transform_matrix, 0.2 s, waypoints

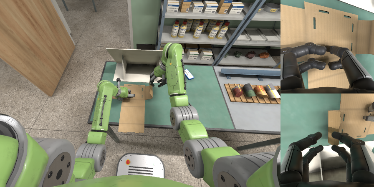R 577 -65 967, -1 20 -98, -5 98 20, 22, tips 18 -19 147, 18 18 146, -18 18 147, -18 -18 147. L 528 115 876, 39 -35 -85, 1 -92 38, 0, tips 0 -1 146, 18 -11 108, -18 -11 108, -18 11 108. Base. Head 4 58. Camera 100 4 1597, 53 4 -85, 7 -100 0
right matrix: -0.999 -0.046 -0.007 0.577 -0.046 0.979 0.199 -0.065 -0.002 0.199 -0.980 0.967; gripper: 0.022; thumb: 0.018 -0.019 0.147; index: 0.018 0.018 0.146; middle: -0.018 0.018 0.147; ring: -0.018 -0.018 0.147
left matrix: 0.920 0.009 0.391 0.528 0.157 -0.925 -0.347 0.115 0.358 0.381 -0.852 0.876; gripper: 0.000; thumb: 0.000 -0.001 0.146; index: 0.018 -0.011 0.108; middle: -0.018 -0.011 0.108; ring: -0.018 0.011 0.108
base: 0.000 0.000 0.000
head: 0.071 1.014

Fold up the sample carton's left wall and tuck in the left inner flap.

right matrix: -0.999 -0.044 -0.009 0.578 -0.045 0.978 0.204 -0.068 0.000 0.204 -0.979 0.966; gripper: 0.051; thumb: 0.018 -0.036 0.147; index: 0.018 0.036 0.146; middle: -0.018 0.036 0.147; ring: -0.018 -0.036 0.147
left matrix: 0.925 0.014 0.379 0.526 0.154 -0.927 -0.342 0.115 0.347 0.375 -0.860 0.866; thumb: 0.001 -0.003 0.147
